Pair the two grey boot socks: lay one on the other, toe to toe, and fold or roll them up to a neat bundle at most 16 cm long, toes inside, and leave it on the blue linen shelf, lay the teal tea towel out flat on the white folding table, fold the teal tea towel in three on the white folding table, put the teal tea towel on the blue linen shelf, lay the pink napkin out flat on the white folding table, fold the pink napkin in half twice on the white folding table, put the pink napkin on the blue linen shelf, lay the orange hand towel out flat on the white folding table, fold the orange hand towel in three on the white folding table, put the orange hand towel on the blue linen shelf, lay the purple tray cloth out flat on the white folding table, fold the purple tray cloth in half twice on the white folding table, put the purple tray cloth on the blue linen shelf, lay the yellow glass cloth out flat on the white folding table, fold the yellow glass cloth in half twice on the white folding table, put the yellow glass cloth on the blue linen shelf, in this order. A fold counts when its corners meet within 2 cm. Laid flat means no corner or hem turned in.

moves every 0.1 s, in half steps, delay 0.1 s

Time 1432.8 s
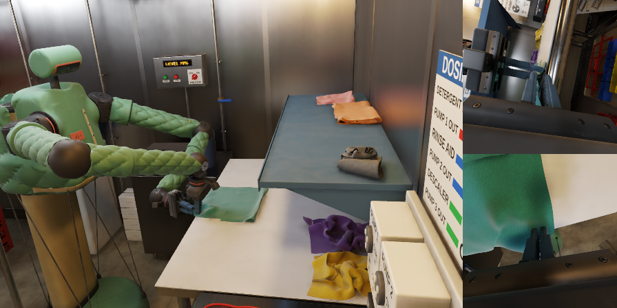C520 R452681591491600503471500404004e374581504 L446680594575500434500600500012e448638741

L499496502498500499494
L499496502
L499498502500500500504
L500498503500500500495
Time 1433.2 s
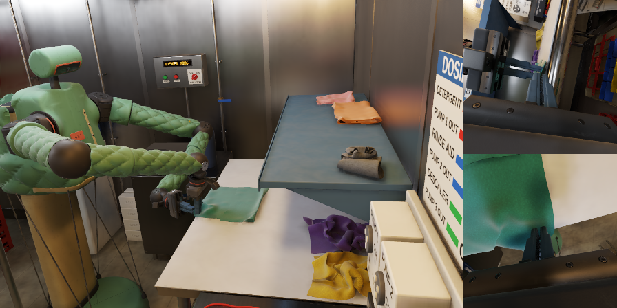C520 R452681591491600503471500404004e374581504 L447680594575499434500600500003e448639741

hold
L499496502
hold
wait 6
R499492502
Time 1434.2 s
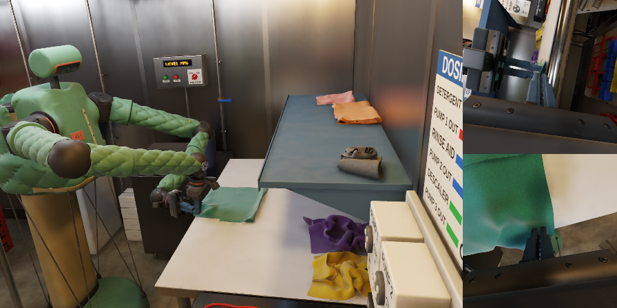C520 R452681591491600503471500404004e374581504 L447680595575500434500600500002e448639741

R500486500502500501500
R500476500506500502500
R501470498507500504500
R501466496506500502500
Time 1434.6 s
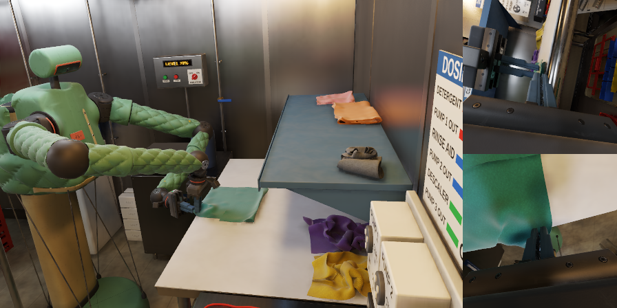C520 R452678591489599505471502404004e373580503 L447680595575499434500600500002e448639741

R501466496507500501500
R504464493508502499500
R509462487511506496500
R513460479515510495500e476500482
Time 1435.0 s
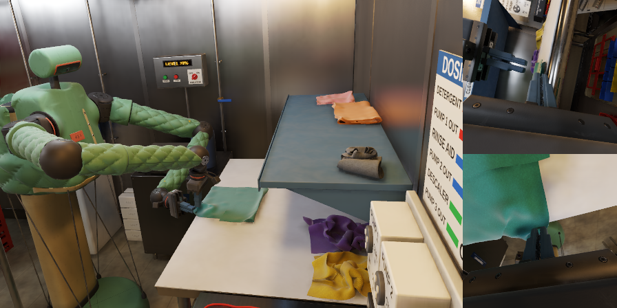C520 R453671589489599511470508405004e370579501 L447680595575500434500600500002e448639741

R514460475518514494500
R517458470519516493500
R520458470519516493500
R518462473518514491500
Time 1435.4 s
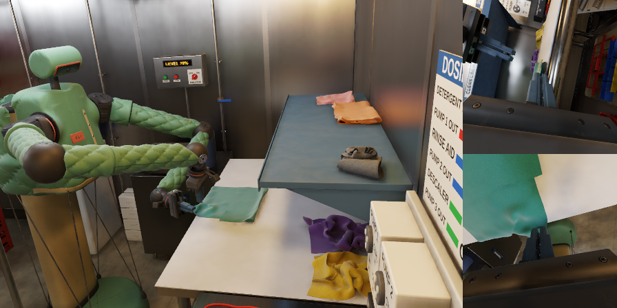C520 R457663583496597525461522411004e362579494 L447680594575500434500600500002e448639742

R515466476515514492500
R511476483512510495500
R508484491508506497500
R503492497
